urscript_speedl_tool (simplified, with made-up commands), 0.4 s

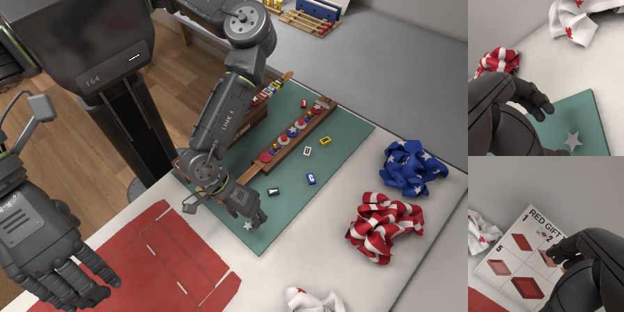R -200 322 90, 0 100 0, 67 0 -74, 81, tips 13 -10 103, 18 89 104, 3 89 105, -11 90 102, -24 88 86. L -32 652 250, 0 100 1, -92 0 38, 40, tips 13 -13 104, 20 -65 105, 5 -66 105, -8 -34 55, -18 -33 50. Base. Camera 723, -8 83 55, 100 9 0

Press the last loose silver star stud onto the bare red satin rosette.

right: speedl(in_tool([0.001, 0.000, 0.000, 0.00, 0.00, 0.00]), a=5)
right: rq_move(0)
right: set_thumb([0.000, 0.000, 0.000])
right: set_index([0.000, 0.000, 0.000])
right: set_middle([0.000, 0.000, 0.000])
right: set_ring([0.000, 0.000, 0.000])
right: set_little([0.000, 0.000, 0.000])
left: speedl(in_tool([-0.001, -0.002, 0.001, 0.00, 0.00, 0.00]), a=5)
left: rq_move(128)
left: set_thumb([0.000, 0.000, 0.000])
left: set_index([0.000, 0.000, 0.000])
left: set_middle([0.000, 0.000, 0.000])
left: set_ring([0.000, 0.000, 0.000])
left: set_little([0.000, 0.000, 0.000])
set_base([0.000, 0.000, 0.000])
